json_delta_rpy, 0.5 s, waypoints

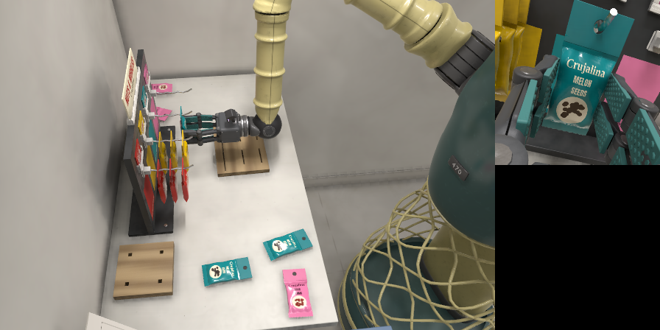R 759 -420 138, 98 -18 -1, -18 -98 0, 46. Base. Camera 836 439 951, -19 -63 -75, -96 28 0

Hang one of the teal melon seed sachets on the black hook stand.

{"arm": {"position": {"x": 38.3, "y": -7.6, "z": 2.4}, "grip": 0.39}}
